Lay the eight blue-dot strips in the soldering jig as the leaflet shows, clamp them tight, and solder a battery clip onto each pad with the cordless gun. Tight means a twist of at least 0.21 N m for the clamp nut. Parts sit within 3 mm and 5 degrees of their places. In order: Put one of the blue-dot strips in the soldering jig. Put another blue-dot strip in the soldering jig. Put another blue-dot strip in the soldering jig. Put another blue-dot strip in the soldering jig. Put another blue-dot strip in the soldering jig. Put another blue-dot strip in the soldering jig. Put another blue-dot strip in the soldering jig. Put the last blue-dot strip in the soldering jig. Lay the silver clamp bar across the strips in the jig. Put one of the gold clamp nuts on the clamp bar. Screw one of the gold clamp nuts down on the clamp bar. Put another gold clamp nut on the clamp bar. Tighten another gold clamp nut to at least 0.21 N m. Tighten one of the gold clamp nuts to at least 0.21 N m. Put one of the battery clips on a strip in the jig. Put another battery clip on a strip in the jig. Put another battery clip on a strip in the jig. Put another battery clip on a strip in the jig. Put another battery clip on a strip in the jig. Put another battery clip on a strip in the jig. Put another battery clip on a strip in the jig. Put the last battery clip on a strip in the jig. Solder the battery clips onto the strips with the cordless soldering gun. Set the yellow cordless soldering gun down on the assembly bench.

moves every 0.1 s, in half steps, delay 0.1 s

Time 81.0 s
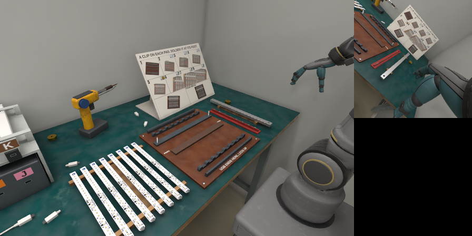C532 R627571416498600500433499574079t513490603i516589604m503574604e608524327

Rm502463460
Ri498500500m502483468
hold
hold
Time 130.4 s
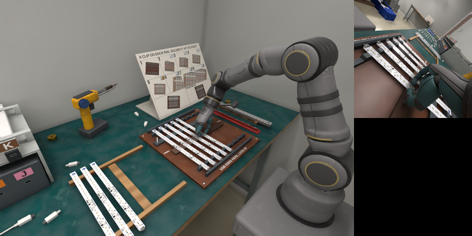C532 R526616396503600495425499434007t515525591i515550592m506538553e577530355

Rt499496500i499504500
Rt500496500i499505500
hold
R500488500t500497501i499504501
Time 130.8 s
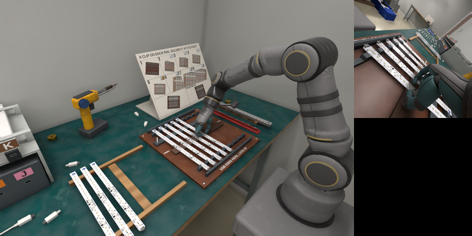C532 R525616396503600495425499434013t514521590i515554591m506538553e577530355

R500466500
R485448486t500501500i500501500m500498510
R459440462t500506498i501494498m500498508
R430450433t500503500i500499500m499499508
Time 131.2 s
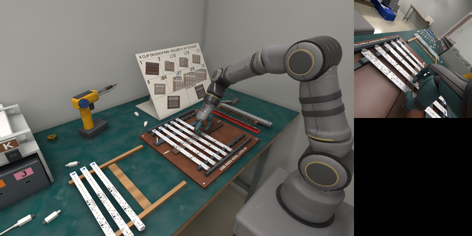C532 R524611394503600495425499434012t514521591i515555591m506536559e578529353

R409468410t500503499i500497499
R397484399501500502500t500500501i499503501
R391494393i500502500m500500501
R388498391501498502500
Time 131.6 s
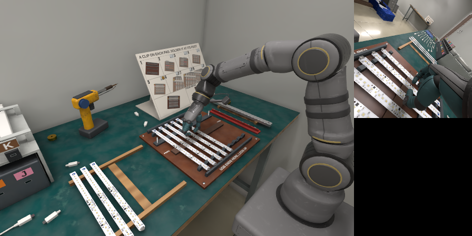C532 R509607380503600496425499434009t514523591i515555591m505536562e578527347

R386498390501498502500
R386498390501498504500
R387500387
R387500387
